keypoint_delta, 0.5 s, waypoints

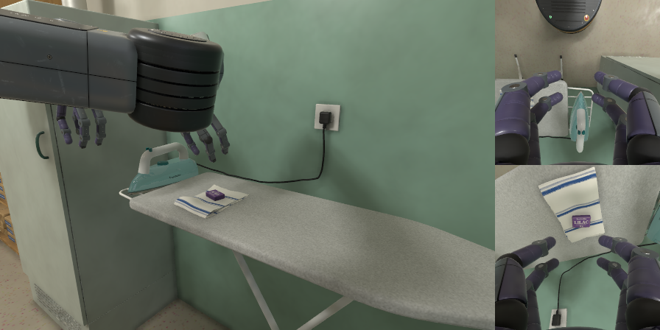R -108 196 845, 30 92 24, -60 -1 80, 72, tips 22 -46 176, 22 46 176, -22 46 176, -22 -46 176. L -458 164 827, 0 100 0, -82 0 58, 55, tips 22 37 176, 22 -37 176, -22 -37 176, -22 37 176. Camera 1240, 0 27 96, 100 -1 0

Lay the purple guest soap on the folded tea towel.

R497491496501501494496501501t500500500i500501500m500500500r500499500 L500500500497500503504500498t500499500i500500500m500500500r500499500
